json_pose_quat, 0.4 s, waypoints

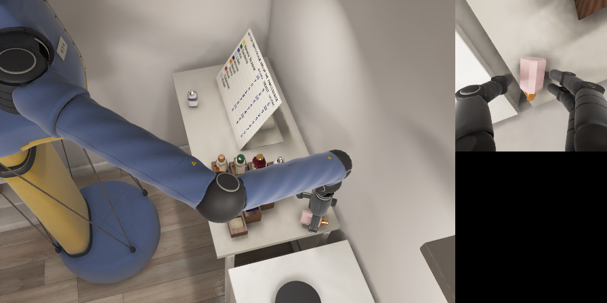R 858 -503 47, -1 0 -100, 50 87 0, 67, tips 0 -46 177, 15 44 178, -15 44 178. Base. Camera 383 -1058 1456, 14 54 -83, 97 -25 1
{"arm": {"position": [0.858, -0.503, 0.047], "rotation": [0.003, -0.258, -0.966, 0.000], "gripper": 0.067, "thumb": [0.000, -0.046, 0.177], "index": [0.015, 0.044, 0.178], "middle": [-0.015, 0.044, 0.178]}, "base": [0.000, 0.000, 0.000]}

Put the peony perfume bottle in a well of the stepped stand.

{"arm": {"position": [0.858, -0.502, 0.033], "rotation": [0.001, -0.257, -0.966, 0.000], "gripper": 0.068, "middle": [-0.015, 0.045, 0.178]}}
